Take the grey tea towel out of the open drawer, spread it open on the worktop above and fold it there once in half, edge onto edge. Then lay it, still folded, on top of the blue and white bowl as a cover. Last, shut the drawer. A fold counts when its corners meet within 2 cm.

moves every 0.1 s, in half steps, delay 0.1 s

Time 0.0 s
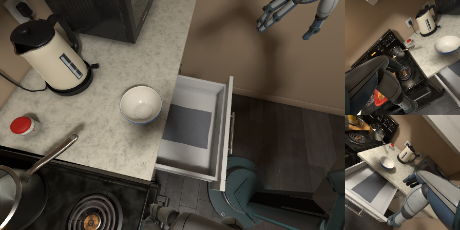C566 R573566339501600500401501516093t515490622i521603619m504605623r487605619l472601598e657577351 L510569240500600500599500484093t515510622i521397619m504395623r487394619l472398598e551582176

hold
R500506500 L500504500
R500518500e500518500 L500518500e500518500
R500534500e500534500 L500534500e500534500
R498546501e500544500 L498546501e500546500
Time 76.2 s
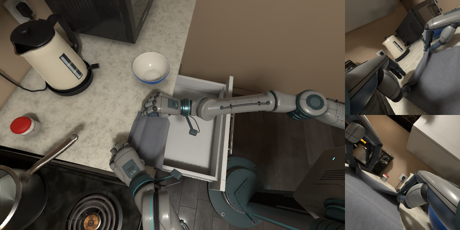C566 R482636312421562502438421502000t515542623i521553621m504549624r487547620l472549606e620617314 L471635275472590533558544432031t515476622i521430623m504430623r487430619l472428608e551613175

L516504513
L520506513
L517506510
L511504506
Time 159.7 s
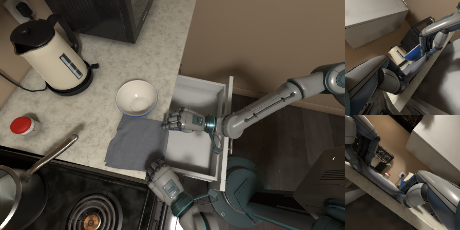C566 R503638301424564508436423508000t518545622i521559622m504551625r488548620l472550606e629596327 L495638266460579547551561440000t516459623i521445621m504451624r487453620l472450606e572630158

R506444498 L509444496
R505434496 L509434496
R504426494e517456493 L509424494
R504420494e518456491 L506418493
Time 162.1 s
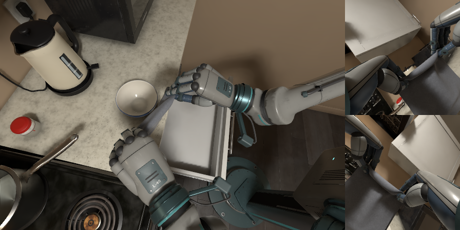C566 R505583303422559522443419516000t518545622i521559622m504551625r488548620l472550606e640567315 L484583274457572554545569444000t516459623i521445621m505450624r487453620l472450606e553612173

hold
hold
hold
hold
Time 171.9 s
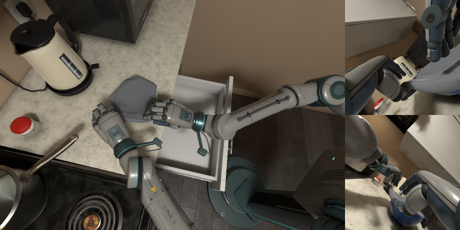C566 R490622302421559518442419513030t515525622i521571623m504568624r488568620l473571608e623601318 L455622304454564562538577448030t515475622i521430623m504430623r487432620l472429608e540605197

L496498501
R497498499 L497498503
R496496501 L498498505
R496496501 L499496503
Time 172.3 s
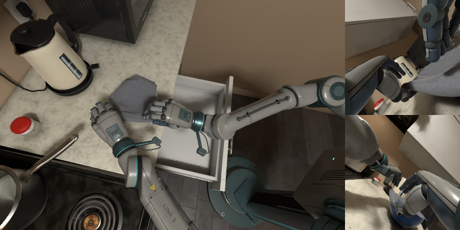C566 R489622302421559518442419513033t515524622i521571623m504571623r487572620l472573608e623601317 L454622305454564562538577448032t515476622i521429623m504429622r487428619l472427608e540603199

R496498501 L498498501
R499500498 L498500501
R503504497 L499504496
R507508497 L499508492
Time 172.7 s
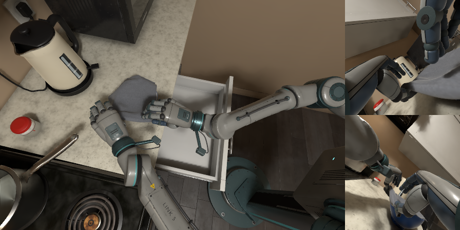C566 R489622301421559518443419513033t515524622i521571623m504571623r487572620l472573608e623601317 L454622305454564562538577448032t515476622i521429623m504429622r487428619l472427608e540602199

R510510498 L500508489
R517508495 L502508482
R525502492 L503504475
R530496488 L504496468
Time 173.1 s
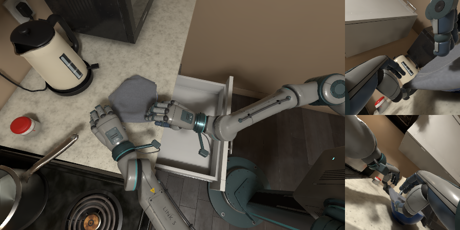C566 R493623300421559518443419513033t515524622i521571623m504571623r487572620l472573608e624599320 L454623301454564562538577448032t515476622i521429623m504429622r487428619l472427608e541603196

R532492489 L505488464
R533480487e519476520 L507476465
R536466488e523470521 L507462463497500499500
R537462496500496496500 L514452471494502496500
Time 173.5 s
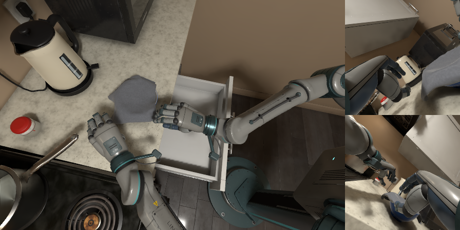C566 R500619298421559518443419513033t515524622i521571623m504571623r487572620l472573608e629593325 L455618294455564562538576448032t515476622i521429623m504429622r487428619l472427608e544597190

R538468504498492490500 L521446477488500492500
R539472510497492486500 L525440477485500489500
R543472515498490484500 L531430475481498486500e571354547
R545474516497488482500 L533428476479498485500e581362569
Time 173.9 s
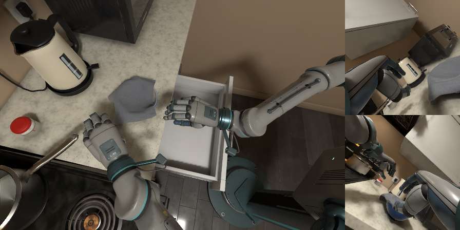C566 R509612299426566512435425510033t515524622i521571623m504571623r487572620l472573608e637585331 L461606289460573555543568441032t515476622i521429623m504429622r487428619l472427608e555572194

R537478513499488486500 L529438482482498488500e572398572
R525484509498492490500 L520460490486500493500e551438557
R510494504 L507484495491500495500e525472531
Le506492510
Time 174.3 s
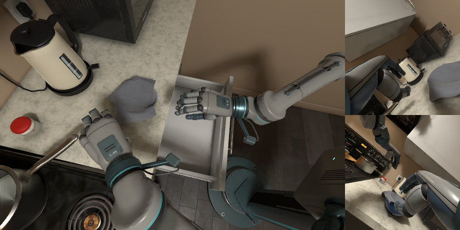C566 R515609301430571507429430507033t515524622i521572623m504571623r487572620l472573608e643580334 L466596285464580548547559435032t515476622i521429623m504429622r487428619l472427608e566558204

hold
hold
hold
L501500502
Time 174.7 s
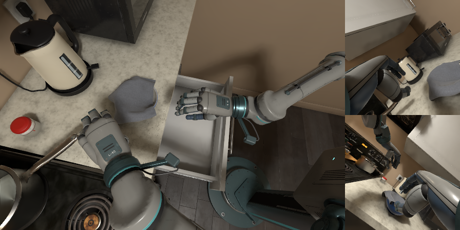C566 R515609301431572507429430507033t515524622i521572623m504571623r487572620l472573608e644579334 L466596285465581547548559435032t515476622i521429623m504429622r487428619l472427608e567557206

L501500502
R498500501
hold
hold
R502498510501498497500
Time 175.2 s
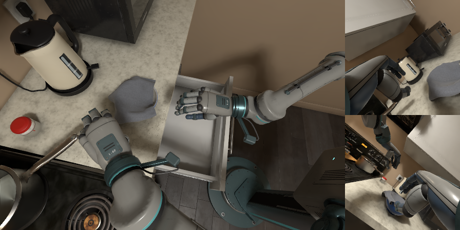C566 R515609301431572507429430507033t515524622i521572623m504571623r487572620l472573608e643580334 L466596286465581547548559435032t515476622i521429623m504429622r487428619l472427608e567557206

R504494522500496496500
R507492540500492494500
R510492556500488489500
R510488569499486487500
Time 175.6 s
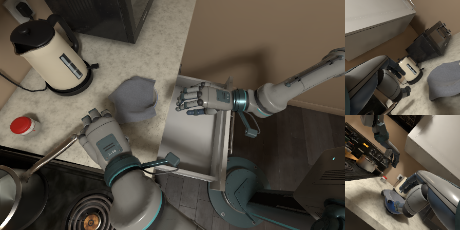C566 R516608307433574504426433504033t515524622i521572623m504571623r487572620l472573608e648577336 L466596286465581547548559435032t515476622i521429623m504429622r487428619l472427608e567557206

R511488575501484487500
R509486576499486487500
R510478574498488490500e492422398
R510472569501488491500
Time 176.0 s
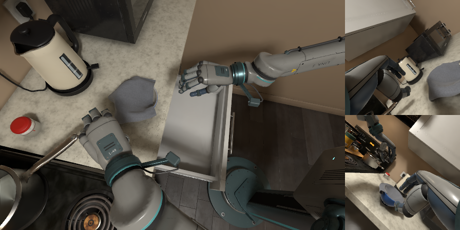C566 R518607321440580498420440496033t515524622i521572623m504571623r487572620l472573608e650566328 L466596286465581547548559435032t515476622i521429623m504429622r487428619l472427608e567557206

R513486564502488488500
R510494552500492489500
R506498536499494492500
R502498516
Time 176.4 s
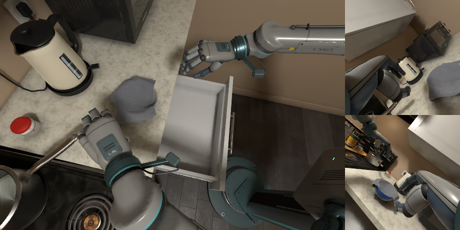C566 R521603336447584493416446489033t515524622i521572623m504571623r487572620l472573608e647562318 L466596286465581547548559435032t515476622i521429623m504429622r487428619l472427608e567557206

hold
R501500502
hold
Rt500498500i500501500m500502500r500502500l500502500 Lt500502500i500498500m500498500r500498500l500498500
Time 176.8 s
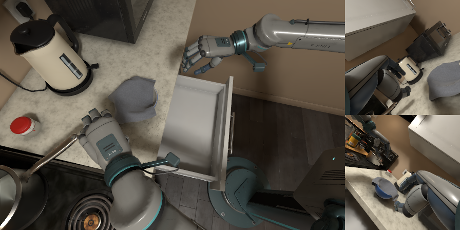C566 R521602337447585492416447488033t515524622i521572623m504571623r487572620l472573608e646563318 L466596286465581547548559435032t515476622i521429623m504429622r487428619l472427608e567557206

R495504493501500502500t500491500i500509500m500509500r500509500l500508499 L500506500503500501500t500514500i500486500m500486500r500486500l500489498
R491508484500502504500i500508500l500508499 L502512499t500519501i500485501m500483501r500484501l500484496
R484516470499506507500l500506499 L503520501503500503500t500515500m500486500r500486500e494508485
R476524456500510511500 L506530504507500506500i500493500m500493500l500493498e492508486
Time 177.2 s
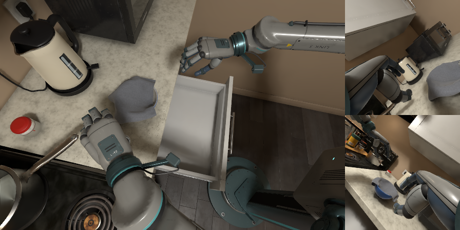C566 R520604335445584493417445489048t515516622i521579623m504579623r487580620l472580607e646563319 L466598286464580548548560436061t515491623i521415623m504414623r487414620l472414605e566558203

R473530448499510513500 L506534504509500505500e493510488
R474532446498510512500 L505534502509500505500e491510488
R476530449500510511500e498598598 L506534504507500506500e489512489
R474526452501510513500e484620584 L504534505507500506500e487518484
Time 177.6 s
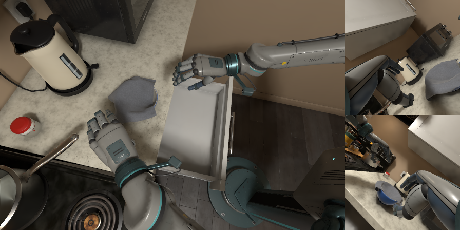C566 R514610323439579496421439496050t515515622i521580623m504580623r487581619l472582606e647575333 L468605287461576553545565439069t515495622i521410623m504410623r487410619l472410604e564560200

R469526450500512515500e468618549 L504540505509500505500e482524481
R463528444500514517500e457600515 L504546505509500507500e480522488
R463530446500512517500 L501546508507500508500e481514507
R466530458499510513500 L496542512507500506500e484506526
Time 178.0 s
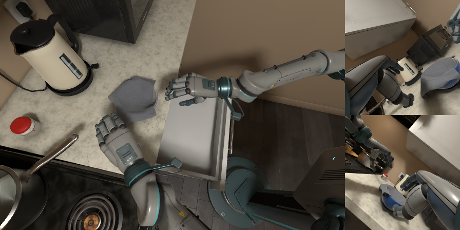C566 R507616313430572504428430503050t515515622i521580623m504580623r487581619l472582606e639597338 L469614288458570557542571443069t515495622i521410623m504410623r487410619l472410604e560565199

R468526474499508509500 L494536517506500504500e484504535
R469524482500508506500 L492534518503500503500e481512529
R473522485500506506500 L490532517503500503500
R473520487500506506500 L490530517505500502500
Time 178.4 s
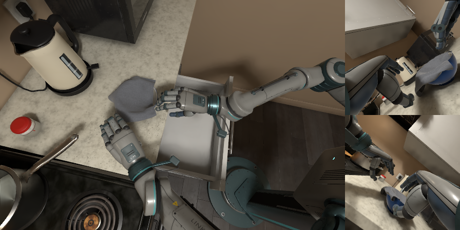C566 R500622308427567508433426507050t515515622i521580623m504580623r487581619l472582606e632605333 L467622292456567560540574446070t515495622i521410623m504410623r487410619l472410604e556567205

R475516493500506506500 L491526516505500502500
R482514492 L494524513503500503500
R487510494501502502500 L495516509
R492508497501502502500 L498508505
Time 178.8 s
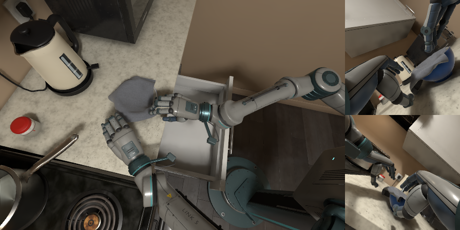C566 R495625306425565510436424509050t515515622i521580623m504580623r487581619l472582606e628608329 L465627295455565561538576448070t515495622i521410623m504410623r487410619l472410604e552571208

hold
L501502502
hold
L500500500
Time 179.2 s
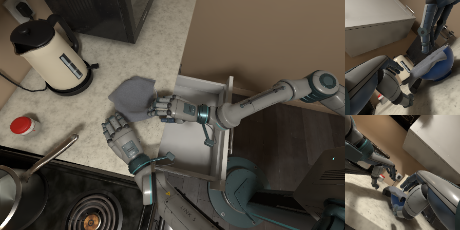C566 R494626306424564511436423509050t515515622i521580623m504580623r487581619l472582606e628609328 L465628296455564562538576448070t515495622i521410623m504410623r487410619l472410604e552571208

hold
hold
L499500498
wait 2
R495502504500492500500 L497500510t500503500i500498500m500497500r500497500l500498499
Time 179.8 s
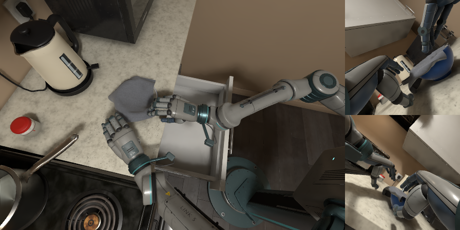C566 R494626306424564511436423509050t515515622i521580623m504580623r487581619l472582606e628609329 L465628295455564562538576448070t515495622i521410623m504410623r487410619l472410604e552571208

R491502510501484502500 L493502520i500497499l500497499
R490504517499476503500 L490504530
R488506518499470503500 L491504536
R487504516500470504500 L489504537
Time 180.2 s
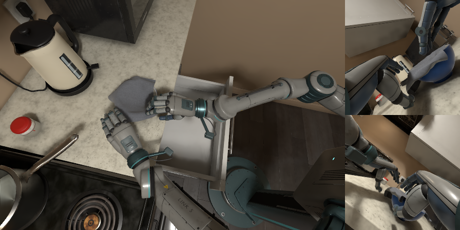C566 R492626308423563498437423499050t515515622i521580623m504580623r487581619l472582606e628612330 L463629301455565562538576448075t515497622i521407622m504407623r487407619l472407603e550572213

R486506514500472504500 L488502535
R483504511499480503500 L485502532
R481502507500488500500 L481502529
R479498502 L479500528
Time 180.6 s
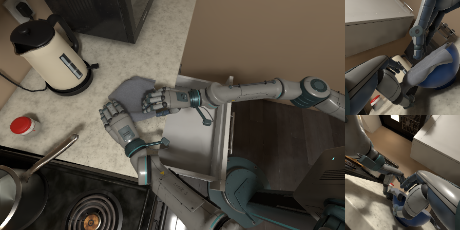C566 R488627310423562486439421489050t515515622i521580623m504580623r487581619l472582606e625615325 L460629308455565561538576448075t515497622i521407622m504407623r487407619l472407603e548575220

R480498499 L479500523
R482498498 L482500520
R486498501 L485500517
hold
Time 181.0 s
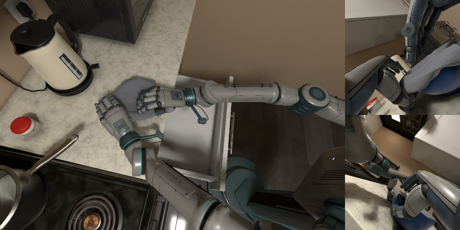C566 R485627310423562485439422489050t515515622i521580623m504580623r487581619l472582606e622615319 L456629312455565561538576448075t515497622i521407622m504407623r487407619l472407603e547578224

R498500501 L499500503
hold
hold
R501498502 L497494499
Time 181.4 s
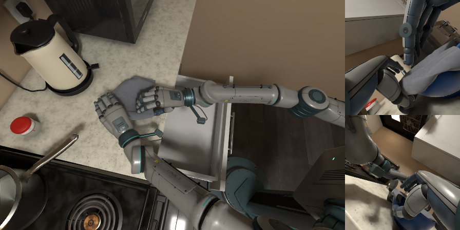C566 R484627310423562486439421489051t515515622i521580623m504580623r487581619l472582606e621615316 L455629313454565561538576448075t515497622i521407622m504407623r487407619l472407603e546579226

R501494502 L497488499
R501490504t499501501 L497484499
R503488503 L497482499
R502488499500502500500 L495480498
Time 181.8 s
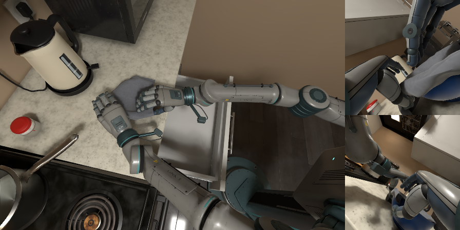C566 R485625311423562486439421489051t515514623i521580623m504580623r487581619l472582606e621614317 L455626313454564561538577448075t515497622i521407622m504407623r487407619l472407603e547578225

R500488496500506500500 L494482496
R500488494500508500500 L493482494
R501488491501508502500t500501499 L493480494
R500488489501508502500 L493480494
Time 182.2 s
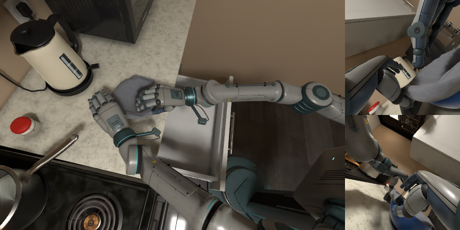C566 R485622310422562490439421492050t515515623i521580623m504580623r487581619l472582606e622612320 L453622312454565561539576448075t515497622i521407622m504407623r487407619l472407603e548576225

R500490489500510500500 L491484495
R500490489500508500500 L493486494
R500492494500506500500 L496490495
L497494499
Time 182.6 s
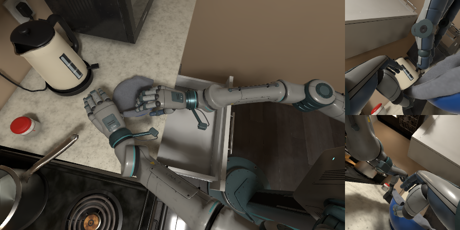C566 R485620308421561495439421496050t515515622i521580623m504580623r487581619l472582606e623610320 L452619311454564561538576448075t515497622i521407622m504407623r487407619l472407603e548576224

R499500498500502500500 L498498501
R500500500
hold
hold
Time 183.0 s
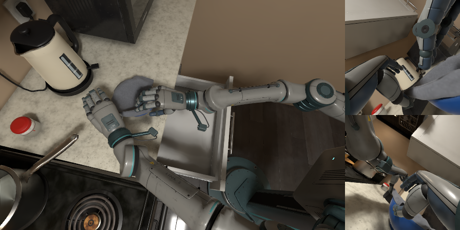C566 R485620308421561495439421496050t515515622i521580623m504580623r487581619l472582606e623610320 L451618311454564561538576448075t515497622i521407622m504407623r487407619l472407603e548576225

R502504499500502500500t500504500i500495500m500495500r500495500l500496501 L502502499t500495500i500505501m500505500r500505500l500504502
R501508497500504500500 L501504497
R501510497500504500500 L500502496i500505501m500505500r500505500l500504502
R501510497500504500500t500499500i500499500m501500500 L503502497t500497500i500505500m500505500r500505500l500504501
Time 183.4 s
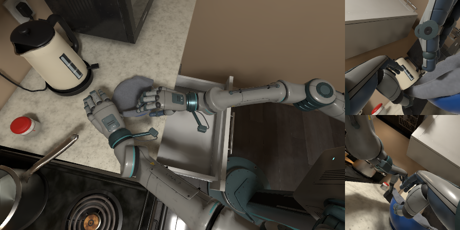C566 R485621308421561497439421497042t515519622i521575623m504576623r487576620l472578607e623610320 L452619310454564561539576448067t515494622i521412623m504412623r487411619l472411604e548576224

R502510499500504500500t501505499i500497500m500499500 L503504497m500505500r500505500l500504501
R502510499500504500500t500499500i500499500 L501504497t500498500i500503500m500505500r500505500
R497506499500506500500t501507499i500496500m500497500 L501504497t500497500i500505500m500505500r500505500l500499500
R495500498500506500500t500499500i500502500m499500500 L503504497t500497500i500505500m500505500r500505500l500499500
